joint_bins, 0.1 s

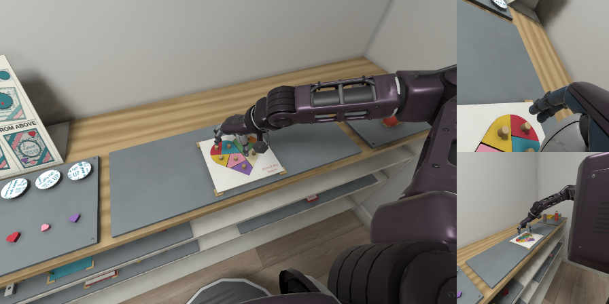R joints 103 67 -119 124 64 -37 29, 449 -173 87, 5 1 -100, 77 64 5, 72, tips 13 -3 105, 20 82 106, 6 81 106, -8 33 55, -17 33 50. Torso joints 629. Base. Head -22 52. Camera 120 -31 523, 57 -23 -79, -37 -93 0

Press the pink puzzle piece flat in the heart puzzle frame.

130 122 132 130 129 122 135 255 128 128 128 128 129 128 128 128 128 128 128 128 128 128 128 128 128 128 128 128 128
